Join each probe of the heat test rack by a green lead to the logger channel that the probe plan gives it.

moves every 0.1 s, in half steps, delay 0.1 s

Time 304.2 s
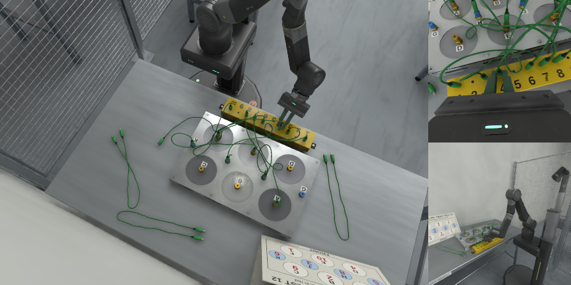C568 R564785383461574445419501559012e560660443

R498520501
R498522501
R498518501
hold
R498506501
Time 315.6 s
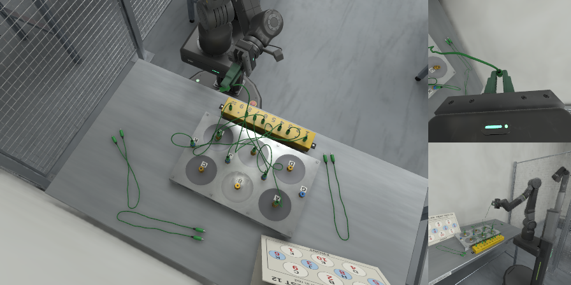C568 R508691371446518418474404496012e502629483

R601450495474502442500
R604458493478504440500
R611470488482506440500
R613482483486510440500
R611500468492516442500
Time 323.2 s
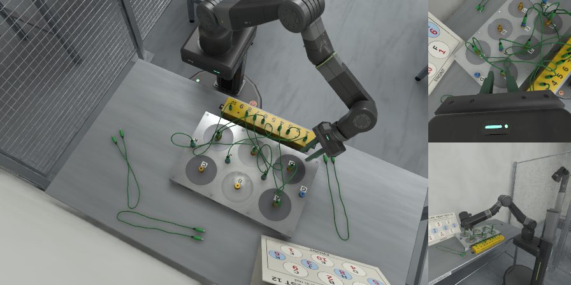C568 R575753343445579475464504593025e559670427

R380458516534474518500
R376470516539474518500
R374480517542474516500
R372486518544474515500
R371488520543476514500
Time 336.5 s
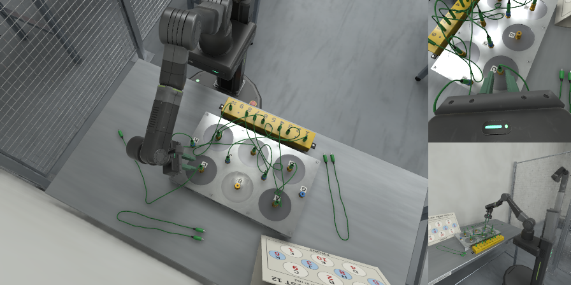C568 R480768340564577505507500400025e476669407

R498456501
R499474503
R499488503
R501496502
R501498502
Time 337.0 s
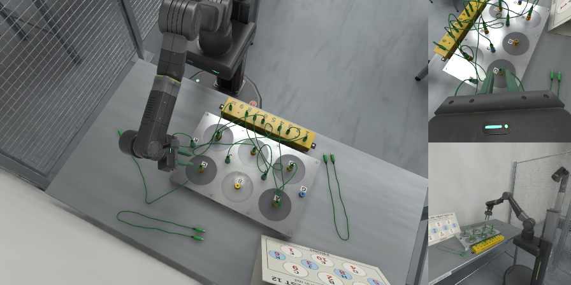C568 R478758340564577505507500400025e476665410

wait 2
R501508502e499512498
R501526502e499530498
R501542502e499542498
R499546503e498546496
R499546503e498546496
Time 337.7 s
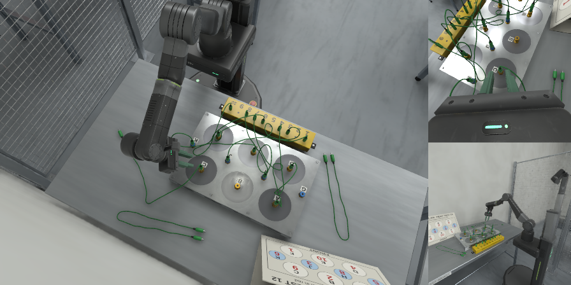C568 R478763340564577505507501400025e476671410

R501540502e499544498
R501526502e501536502
hold
hold
hold
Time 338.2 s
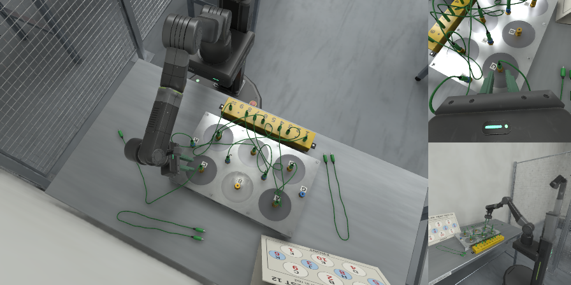C568 R478772340564576505507501400025e476680410

hold
hold
R475496513503506501500
R448492525504512505500
R431490533513518514500
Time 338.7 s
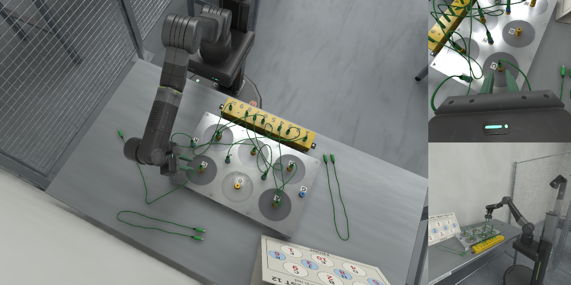C568 R474772341564577504504502400025e474678412

R428492534522520525500
R433494532527520532500
R439498530528520533500
R442500528526518534500
R444500527526520534500
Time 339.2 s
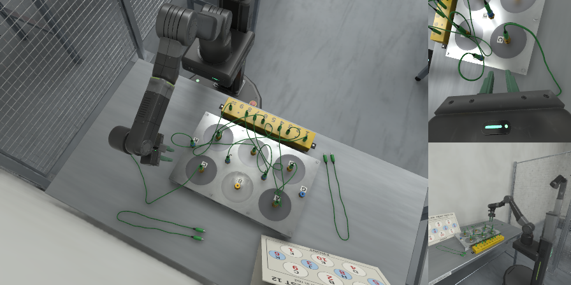C568 R458771349547588511485520403025e472676415

R444498527525520537500
R444500527525520537500
R447500528523522536500
R447500528521522537500
R446500526521520537500
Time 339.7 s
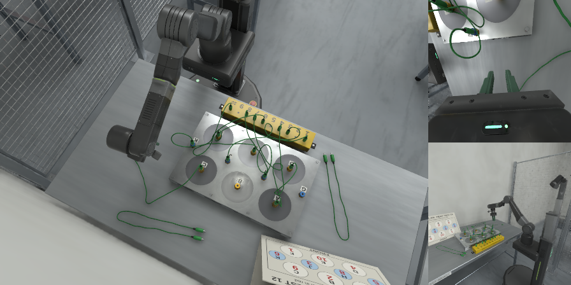C568 R440771357517595527454532417025e473677414

R446502526521520537500
R446502526520520539500
R447502528518520540500
R447504528516520541500
R447504528516520541500
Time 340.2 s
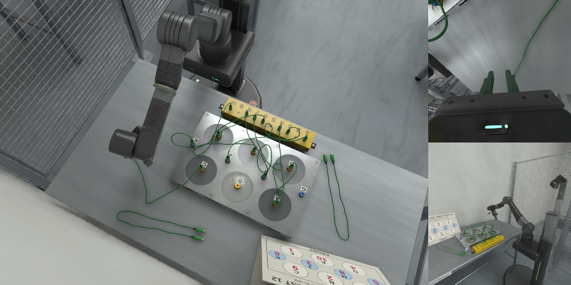C568 R427771364493590542431526433025e473679411

R447506528516518541500
R447510528516516541500
R445520529516516541500
R445530529516514537500
R458544523515510524500
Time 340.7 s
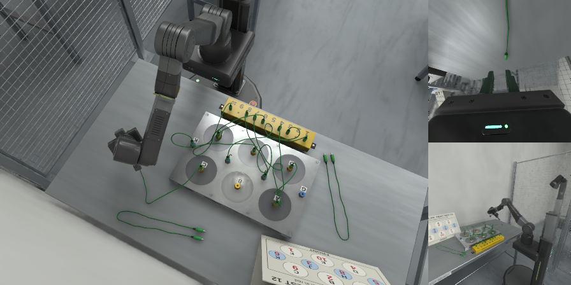C568 R410775372468573561413503451025e468689405

R474550516512506512500
R489542509509502505500
R496528506504500500500
R499516503
R501508502
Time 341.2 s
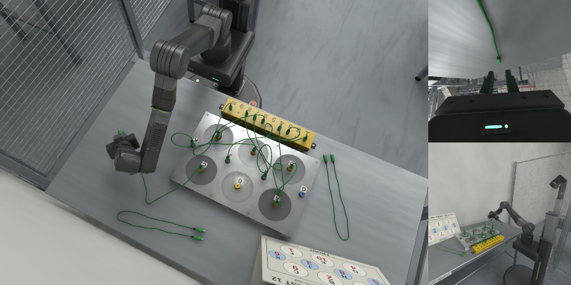C568 R405786375465564568411500454025e465698400

hold
R501500502
hold
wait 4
R496506511
R490514522502498499500
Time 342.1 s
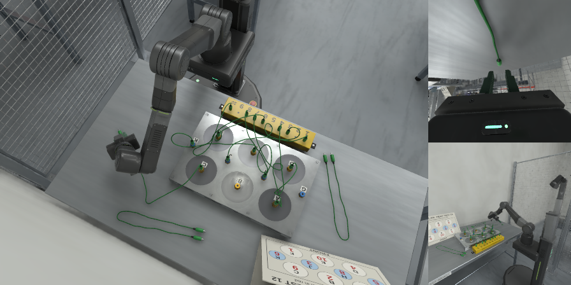C568 R405787375465565568411500454025e465698400

R483526532
R481536537
R486532528
R495522513
R500514504
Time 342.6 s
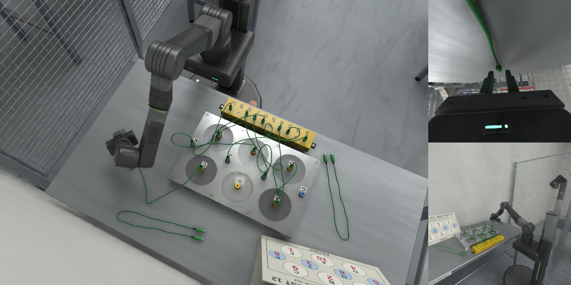C568 R401796383465564568412501453025e461699401

R501508502
R501502502
R501500502500500500475
hold
hold
hold
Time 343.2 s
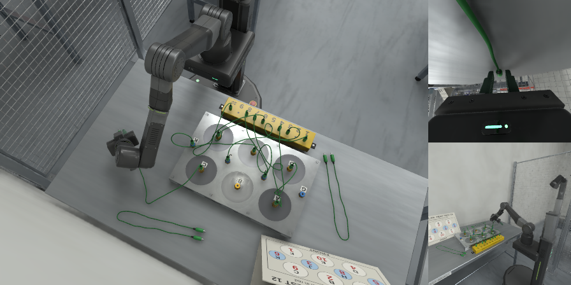C568 R401797383465564568412501453022e461700400

hold
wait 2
R500492500
R502486499
R505472496
R507462492
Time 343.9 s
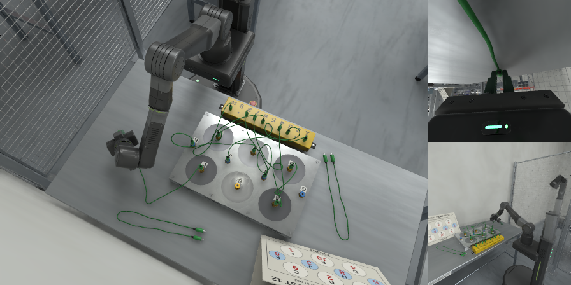C568 R401795382465564568412501453012e462699401

R507460490
R506466493
R505480496
hold
hold
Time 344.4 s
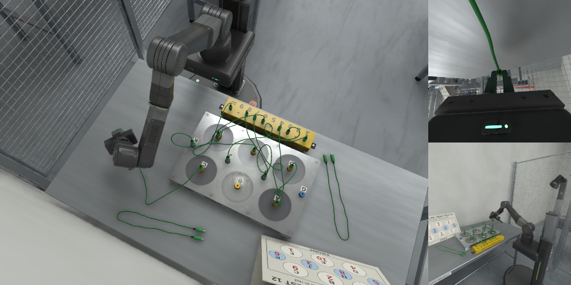C568 R402787380465564568412501453012e463696402

hold
R501470502495500502500
R503438501490500507500
R511408504483502516500
R521394508478504523500
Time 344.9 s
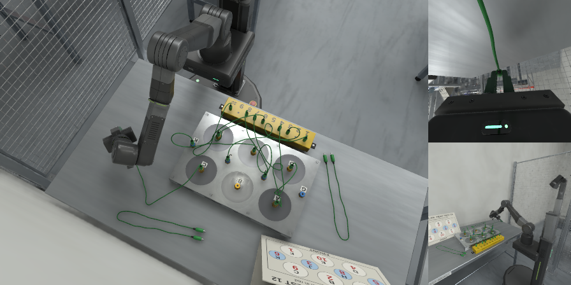C568 R402778380462566565412495454012e467686408

R536396512474506529500
R548410514472508535500
R555428515470508535500
R561442519467508534500
R569452522466506533500
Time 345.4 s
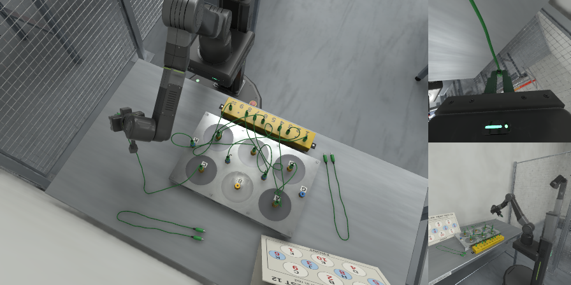C568 R413755382446567551416460464012e479668422

R574458524465504529500
R579466524461502526500
R581472525460500522500
R583478524458496519500
R585482523456494515500
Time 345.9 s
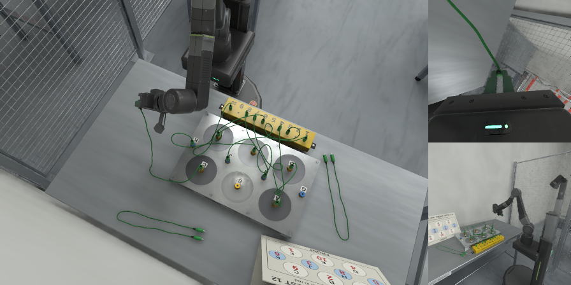C568 R436744389428564526432427489012e497651447

R585486523454494510500
R585490523452494506500
R584492522454492501500
R583494520455488496500
R583496520455488492500
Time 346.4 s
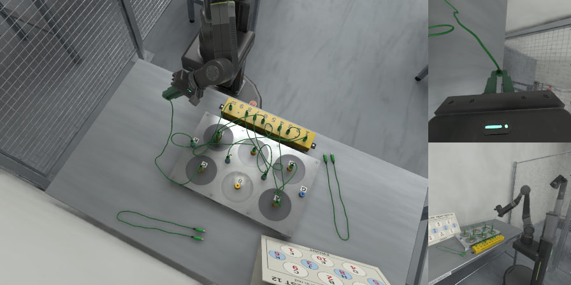C568 R458741394422562496438423515012e503646466

R582496518455488487500
R582498518457486482500
R582500518460486479500
R582502518463486475500
R584504517465486472500
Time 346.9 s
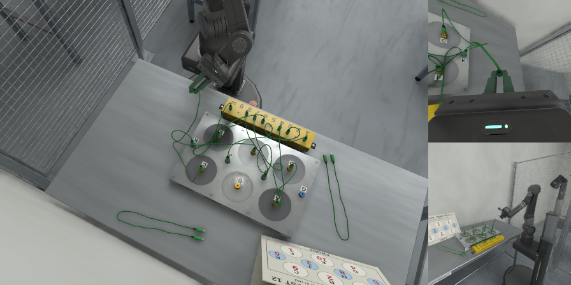C568 R481740399432561460427443536012e500643486

R584504517467486466500
R587506518471486465500
R590508519474486461500
R592512520478486460500
R593516522483488457500
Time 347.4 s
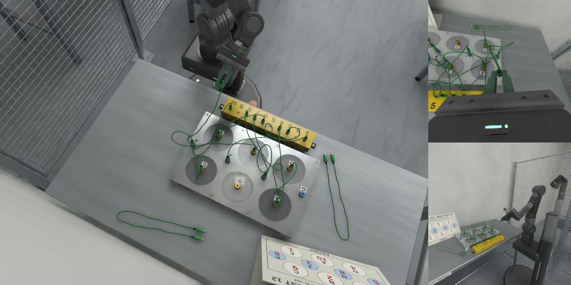C568 R505742405458562433410480538012e491644497

R594522524488490457500
R592538525495494460500
R585556523505498467500
R555586515514506483500
R520612504522516499500
